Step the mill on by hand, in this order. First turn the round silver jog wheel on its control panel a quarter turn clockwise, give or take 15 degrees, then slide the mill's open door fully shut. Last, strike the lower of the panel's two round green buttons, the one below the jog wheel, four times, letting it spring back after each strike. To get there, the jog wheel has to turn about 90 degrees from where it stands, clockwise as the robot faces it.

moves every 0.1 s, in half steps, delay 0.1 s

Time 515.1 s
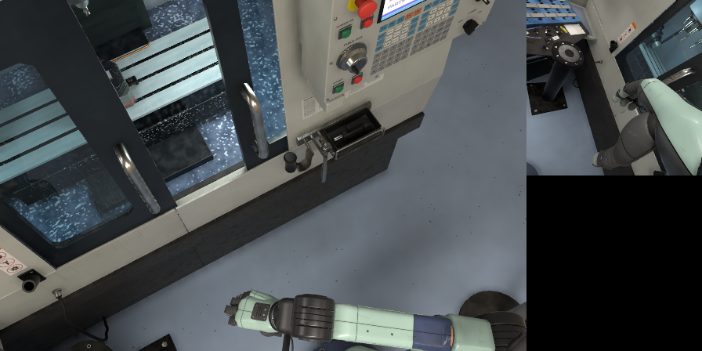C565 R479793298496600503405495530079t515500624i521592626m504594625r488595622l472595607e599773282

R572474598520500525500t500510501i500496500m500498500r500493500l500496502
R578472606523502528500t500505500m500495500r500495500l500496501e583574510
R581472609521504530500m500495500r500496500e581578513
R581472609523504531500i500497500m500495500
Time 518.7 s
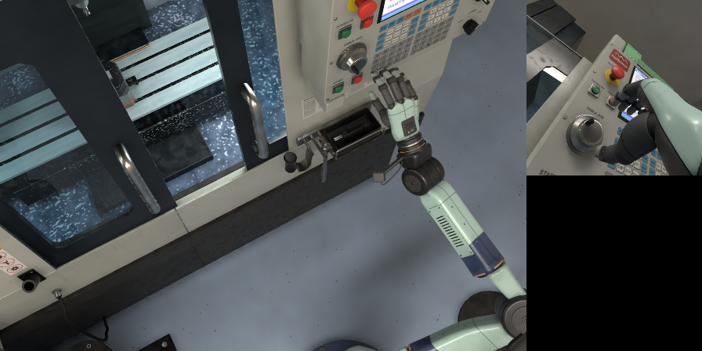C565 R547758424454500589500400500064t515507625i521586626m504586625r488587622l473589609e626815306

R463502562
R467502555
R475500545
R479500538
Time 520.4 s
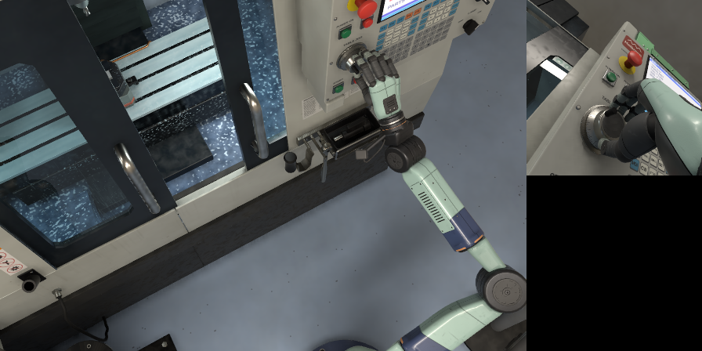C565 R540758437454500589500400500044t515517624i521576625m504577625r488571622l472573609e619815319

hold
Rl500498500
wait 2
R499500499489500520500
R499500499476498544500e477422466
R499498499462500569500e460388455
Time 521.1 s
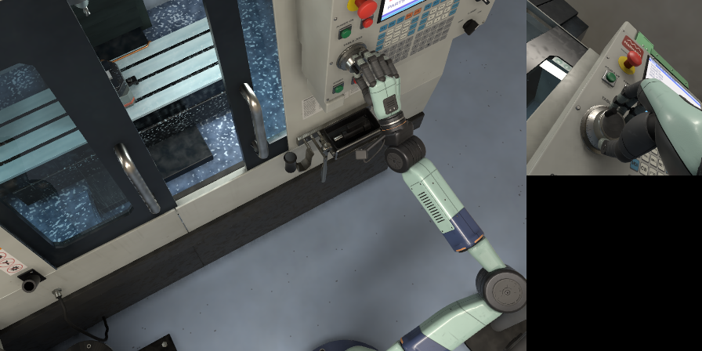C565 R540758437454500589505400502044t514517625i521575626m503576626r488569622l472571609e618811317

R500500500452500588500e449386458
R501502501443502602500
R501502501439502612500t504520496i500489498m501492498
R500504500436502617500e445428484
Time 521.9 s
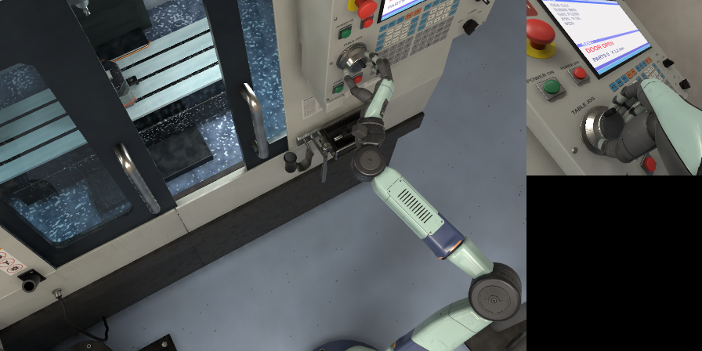C565 R541758437454499589587477544044t515517624i521575626m504576626r488569622l472571609e603788312

R496504499479500533500i499487498m500492498
Rm500491498
Ri499486497
Rt499520496i499485497
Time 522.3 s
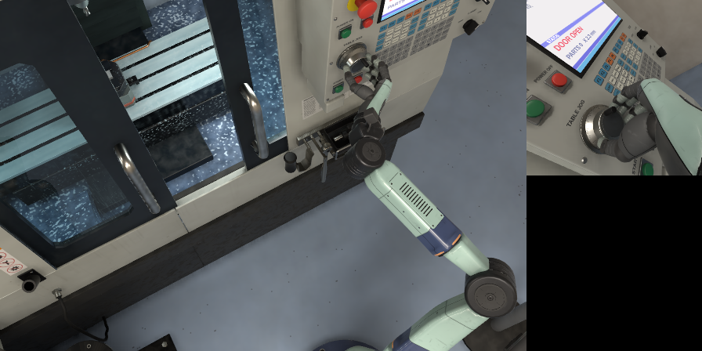C565 R540758437454500589589500546044t517518624i521577626m504577626r488569622l472571609e602788313

R497502500500498500500t499519496
hold
hold
R500500500500500500500
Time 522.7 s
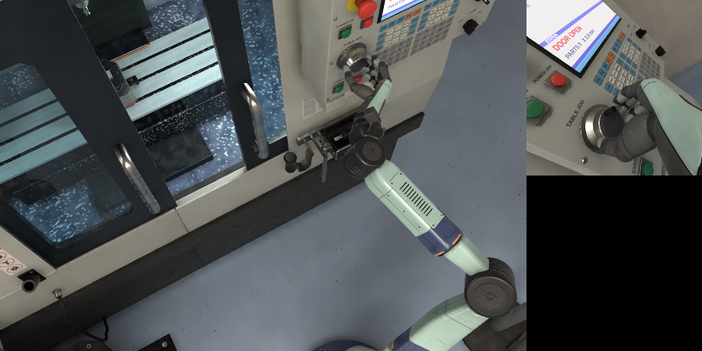C565 R540758437454500589589501546044t517518624i521577626m504577626r488569622l472571609e602788313

hold
Rt498520495
hold
R500500500
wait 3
Rt499517497i500488498m501492498
Rt500507499i500495499m500497499
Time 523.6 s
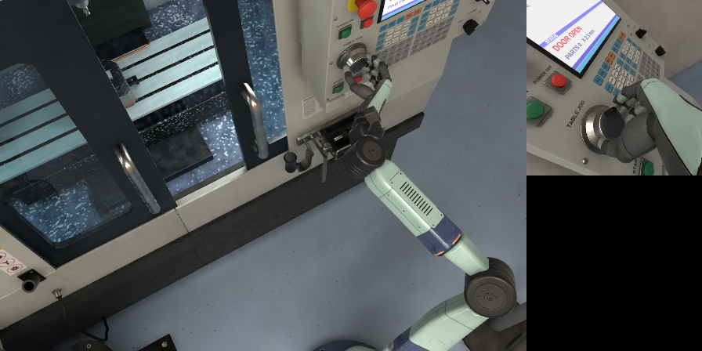C565 R540758437454500589589501546044t516518624i521576626m504576626r488569622l472571609e602788313

Rt500499500i500501500m500501500r500501500l500501500
Rt500497500i500503500m500503500r500503500l500503500
Rt500496500i500505500m500505500r500505500l500505500
Rt499492500i499508500m500508500r500512500l501511500
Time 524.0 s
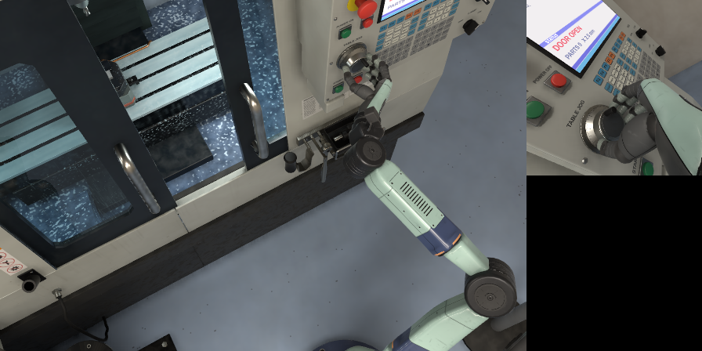C565 R540758437454500589589501546050t516515624i522580626m504580626r488572622l472574609e602788313

Rt499494500i499505500m500505500r500512500
Rt499497500l500510500
R501500499t500498500i500501500m500501500r500506500l499507500
R508500483
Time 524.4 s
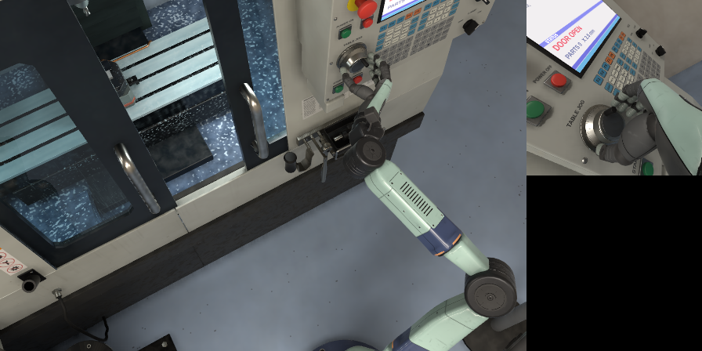C565 R540758437454500589589501546061t515509624i521585626m504585626r488584622l472586609e602788313

R518502462
R531504432
R540510407t500504500i500498500m500496500r500497500l500497500
R516532405501496499500t500505500i500496500m500495500r500495500l500495500e551512426
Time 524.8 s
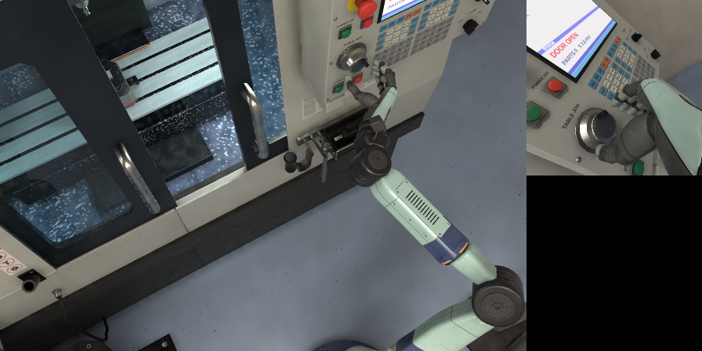C565 R545759428454500589589501546062t515509624i521585626m504585626r488585622l472587609e607788304

R477562421501494499500e538516456
R438588449500490500500t500501500i500501500m500499499e517516494
R414598470500490500500t500506500i500498500m500498499e499510524
R402602484499490499500t500501500i500499500m500499500e484506544
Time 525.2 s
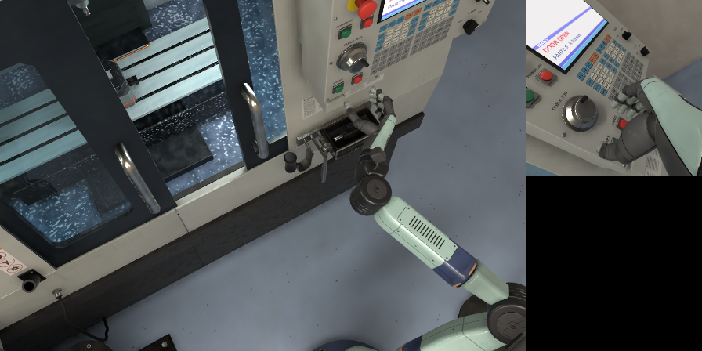C565 R540768418451500587587501549055t515512624i521583626m504581625r488581622l472583609e612790299

R398604489499490499500t500505500i500496500m500498500e476504555
R398604491500490500500t500498500i500499500m500501500e469506562
R397604490500490500500m500501500e463506568
R398604491500490500500e458510574
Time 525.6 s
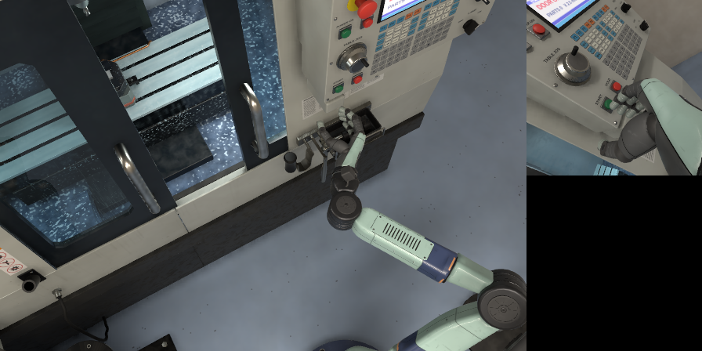C565 R521787416446500584584501554051t515515624i521580626m504580625r488581622l472583609e607791310

R397604490500490500500e450512578
R397602493500490500500e445516583
R397602493500492500500e438522588
R397594507499492499500e431526592
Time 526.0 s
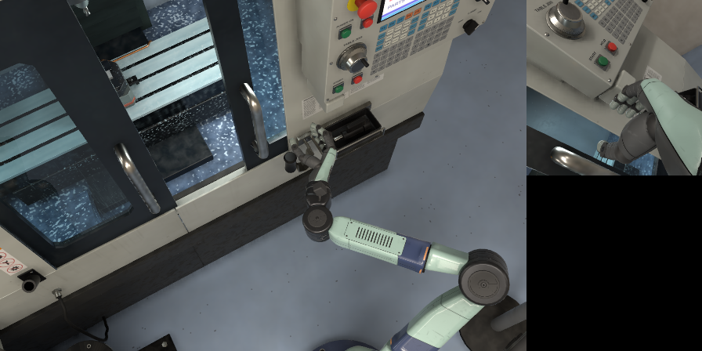C565 R506802415442500582582500558052t515514624i521580626m504580625r488581622l472583609e601793320

R398582523499492499500e424532590
R405558547e422532583
R415534568t500504500i500497500m500496500r500496500l500496500e422532575
R429516576t500505500i500495500m500495500r500495500l500495500
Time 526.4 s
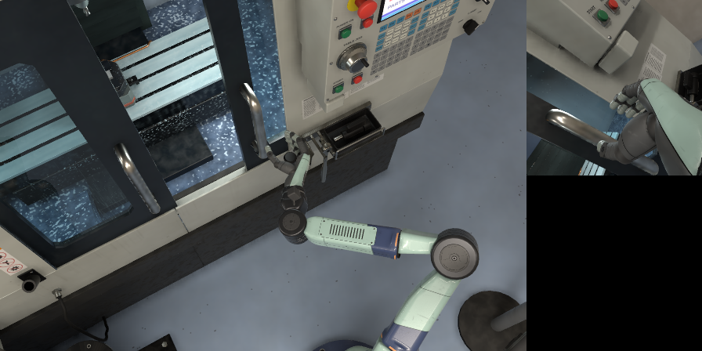C565 R490814419439500579579500561052t515514624i521580626m504580625r488581622l472583609e590797334

R443506574t500502500i500498500m500499500
R458502562t500509499i500495499m500498500
R467500555t500502500i500497500
R479500538t500507499i500495499m500497499
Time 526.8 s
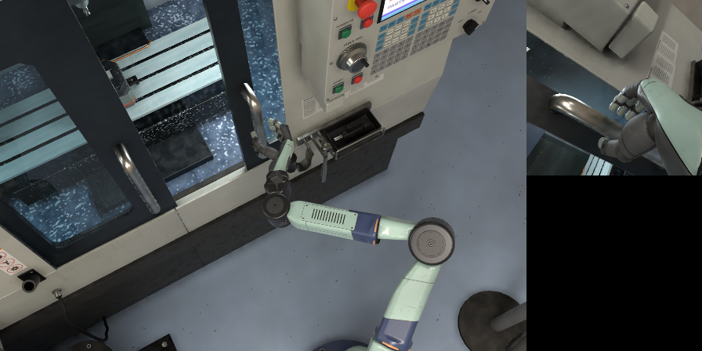C565 R481816431439500579579500561041t515520624i521575625m504577625r488576622l472578609e579802344

R489500523t500497500i500501500m500499500
hold
Rt500501500i500498500m500497500r500496500l500496500
Rt500511500i500489500m500488500r500487500l500488500
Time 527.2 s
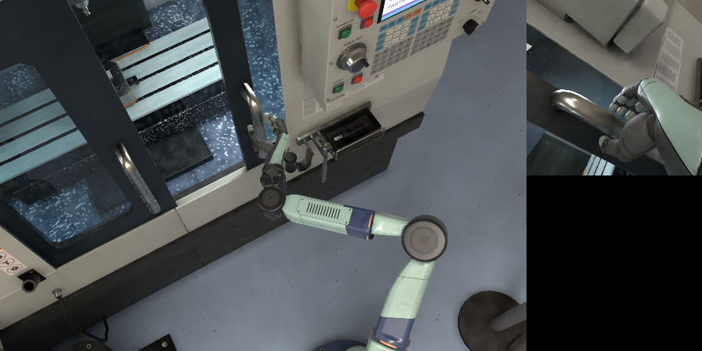C565 R479816435439500579579500561040t515520624i521575625m504575625r488576622l472578609e576803346

Rt500511500l501488500
Rt500507500m500493500r500494500l501493500
Rt500504498i500500499m500503499r500499499l500499500
Rt501517495i500495498m500500498l500501500
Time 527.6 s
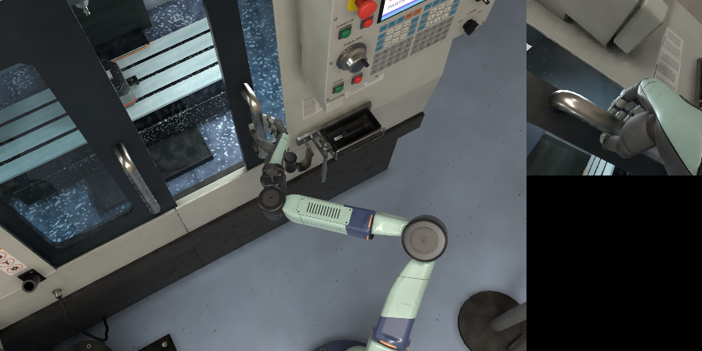C565 R479816435439500579579500561027t515525625i521567626m504567626r487566622l473567609e576803346

Rt503527490i500489496m500496497r500497499
Rt503527490i500487496r500495499
Rt503528490i499484495m500492498l500497500
hold
Rr501494498l500498500
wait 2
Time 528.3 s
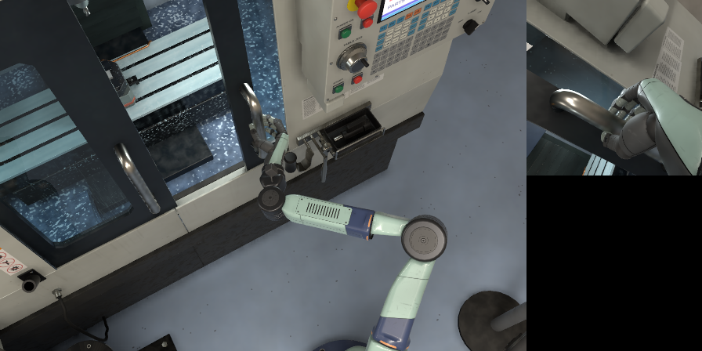C565 R478816435439500579579500561024t515527624i520566625m504566625r488566622l472565609e576803346

R490500493
R477500486
R455500475
R431500462i500483495r500495498l500498500
R402498448i500482495r500495498
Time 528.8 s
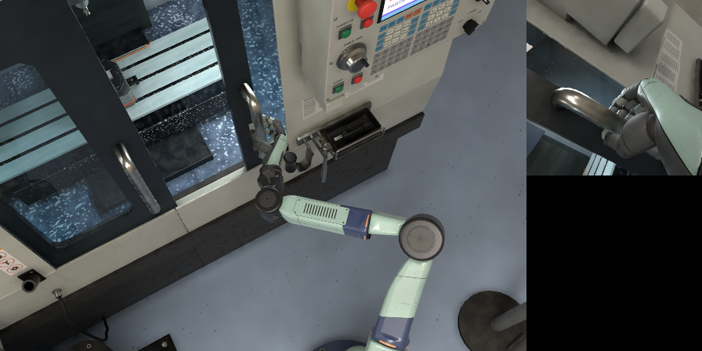C565 R476816433441500580580500559024t516532623i520570626m504570625r487570622l472568610e573803347

R381498438
R373498432r501495499
R371500431
R373500432
